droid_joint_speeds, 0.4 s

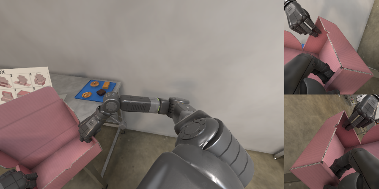R joints 36 48 -43 117 74 -62 -48, 415 -131 894, 34 5 -94, 0 100 5, 4, tips 15 37 124, 24 55 125, 6 56 125, -10 43 56, -22 42 50. L joints 50 53 -61 117 76 -52 -43, 414 118 896, 34 -5 -94, 1 100 -5, 4, tips 15 -38 124, 24 -56 125, 7 -57 125, -10 -43 56, -22 -42 51. Torso joints 310. Base. Head -50 40. Camera 58 -66 1410, 47 -59 -66, -77 -64 2

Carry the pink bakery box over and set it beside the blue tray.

[0.00, 0.00, 0.00, 0.00, 0.00, 0.00, 0.00, 1.00, 0.000, 0.000, 0.000, 0.000, 0.000, 0.000, 0.000, 0.000, 0.000, 0.000, 0.000, 0.000, 0.000, 0.000, 0.000, 0.00, 0.00, 0.00, 0.00, 0.00, 0.00, 0.00, 1.00, 0.000, 0.000, 0.000, 0.000, 0.000, 0.000, 0.000, 0.000, 0.000, 0.000, 0.000, 0.000, 0.000, 0.000, 0.000, 0.000, 0.035, -0.284, 0.480, 0.00, 0.00]
